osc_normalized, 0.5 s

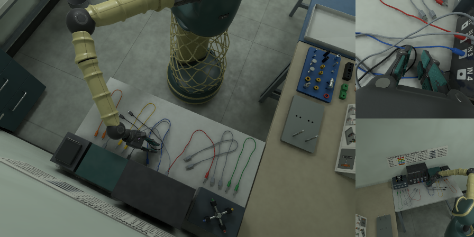R 731 -602 39, 42 58 -70, 81 -59 0, 26. Base. Camera 983 -580 1175, -30 13 -95, 34 94 2

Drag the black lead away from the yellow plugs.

[0.003, -0.003, -0.026, 0.007, 0.000, 0.000, 1.00, 0.000, 0.000, 0.000]
